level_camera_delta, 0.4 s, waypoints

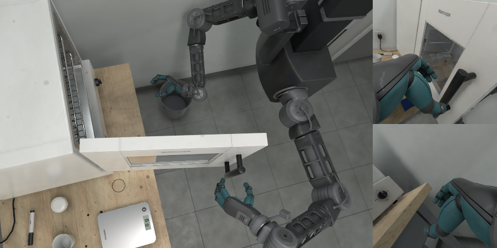R -11 1369 555, -91 29 -30, -34 -9 94, 56, tips 15 11 124, 20 82 125, 4 82 125, -12 83 122. L 253 938 63, 9 66 75, 99 0 -12, 60, tips 15 -9 124, 21 -84 125, 4 -84 125, -13 -85 121. Base. Camera 2235, 10 96 26, 99 -10 0

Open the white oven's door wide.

R500500500500500500501t501500500i500500500m501501500r500501500 L492483444500500500501t500500500i500500500m500500500r500500500 B500500500
